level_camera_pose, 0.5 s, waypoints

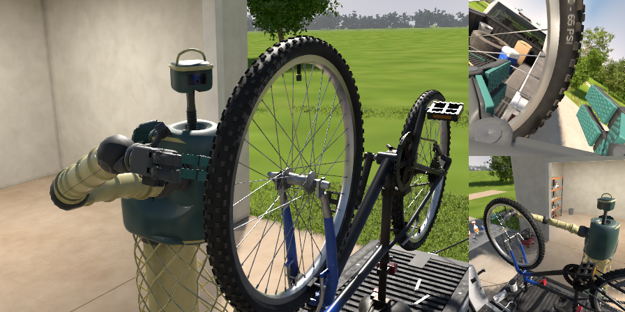R -77 264 910, 80 0 -60, -58 -28 -77, 100. Camera 1037, -1 25 97, 100 2 0
R481566477580500440442472423100

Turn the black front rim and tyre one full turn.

R478591473581499441441509420100
